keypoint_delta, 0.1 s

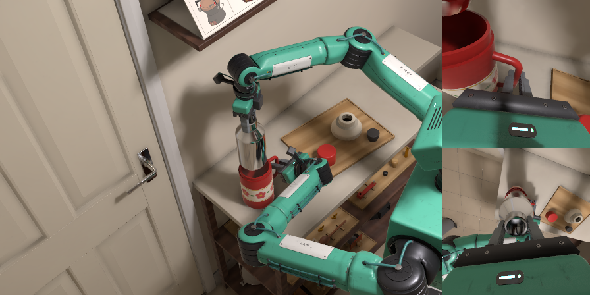R -64 1238 1168, -1 100 0, 37 0 93, 48. L 8 1528 1233, -64 47 61, 69 0 72, 12. Base. Camera 1619, -9 75 65, 99 12 0

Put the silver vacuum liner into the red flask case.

R501504499502500505497500493 L500500500497499496504499503 B500500500
